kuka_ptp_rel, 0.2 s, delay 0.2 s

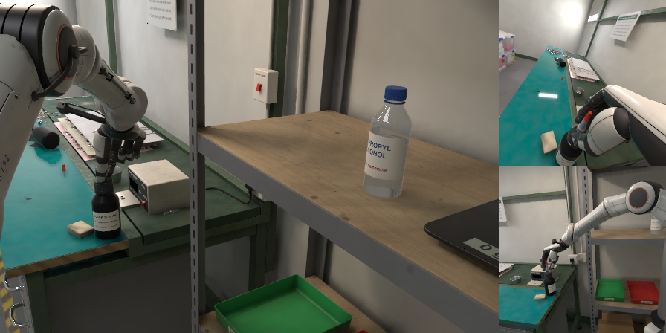R joints -103 51 66 34 28 -39, -228 797 179, -30 4 -95, -29 95 13, 18, tips 23 46 177, 34 87 178, 9 84 176, -14 57 94, -31 56 85. Torso joints 530. Camera 368 -183 625, -20 91 -36, 97 23 3

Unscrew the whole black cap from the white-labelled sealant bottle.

PTP_REL {A1 0.05, A2 0.05, A3 -0.09, A4 -0.02, A5 0.07, A6 -0.05}
GRIP(26.2)
SET_thumb({thumb_x -1.1, thumb_y -0.1, thumb_z -1.1})
SET_middle({middle_x -0.2, middle_y 2.4, middle_z -0.1})
